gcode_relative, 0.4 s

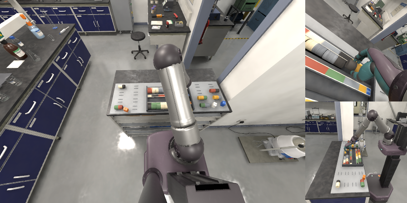R 565 -69 75, 0 0 -100, 100 -1 0, 29, tips 15 25 124, 23 69 125, 6 70 125, -10 43 56, -22 42 51. Base. Camera 10 151 795, 51 -2 -86, -4 -100 0

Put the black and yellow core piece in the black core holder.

G91 G1 X0.1 Y2.1 Z-21.3 A0.0 B-0.1 C0.0 S14.4
